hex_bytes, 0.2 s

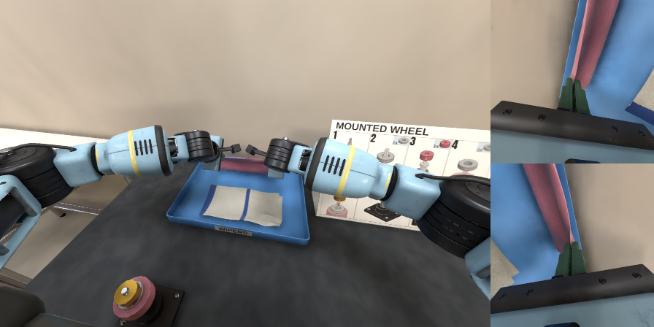R 112 375 473, 13 68 73, 12 -74 66, 2. L -91 377 510, 14 68 72, -13 73 -67, 2. Base. Camera 1313, 0 63 78, 100 0 0

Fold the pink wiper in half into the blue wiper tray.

8056C47DD84780E80DFFF80293F7CC7B680B7F7FFF800800800
